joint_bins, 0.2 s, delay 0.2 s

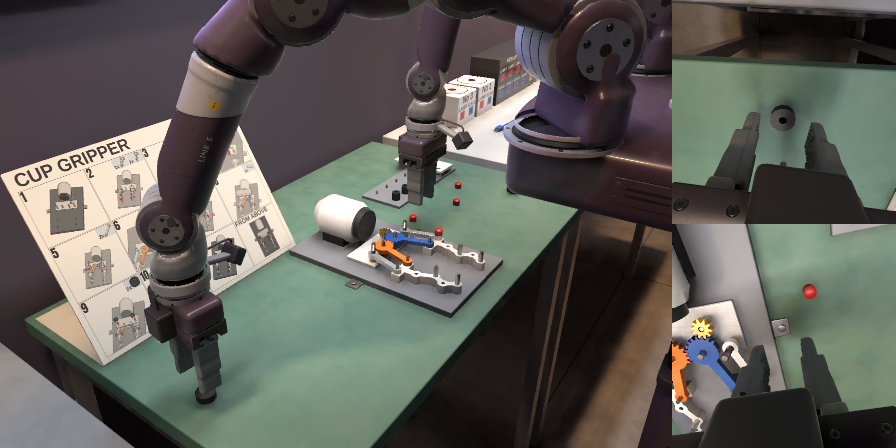R joints -23 36 43 90 3 11 20, 376 -52 84, 0 1 -100, 0 -100 -1, 32. L joints 46 60 25 69 0 27 36, 375 514 54, 0 0 -100, 99 -14 0, 44. Torso joints 921. Base. Camera -127 858 571, 54 -69 -47, -79 -61 -2

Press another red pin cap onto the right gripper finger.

135 141 125 116 128 131 122 86 128 128 128 128 128 128 128 121 128 128 128 128
